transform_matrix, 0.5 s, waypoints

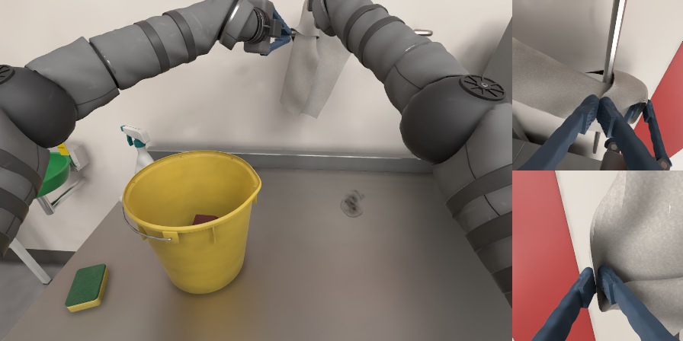R 933 -122 602, 100 -1 10, 10 1 -100, 2. L 833 -26 521, 88 -44 -16, 14 -7 99, 0. Head 3 33. Camera 109 5 567, 83 5 -55, 6 -100 0
right matrix: -0.007 0.098 0.995 0.933 -1.000 0.005 -0.007 -0.122 -0.006 -0.995 0.098 0.602; gripper: 0.002
left matrix: 0.451 0.137 0.882 0.833 0.893 -0.075 -0.445 -0.026 0.005 0.988 -0.156 0.521; gripper: 0.000
head: 0.059 0.580

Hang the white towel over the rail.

right matrix: -0.007 0.100 0.995 0.933 -1.000 -0.004 -0.006 -0.121 0.003 -0.995 0.101 0.602; gripper: 0.000
left matrix: 0.448 0.141 0.883 0.833 0.894 -0.078 -0.441 -0.026 0.007 0.987 -0.161 0.521
